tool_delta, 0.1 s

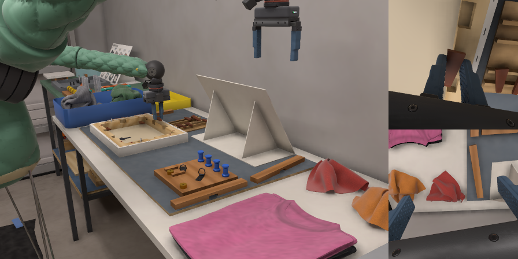R 209 121 1008, 0 100 0, -64 0 76, 110. L -181 449 1631, 0 100 0, 90 -1 45, 19. Base. Camera 530, -1 30 95, 100 4 0

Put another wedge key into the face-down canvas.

R499500500 L467446500501499498481 B500500500
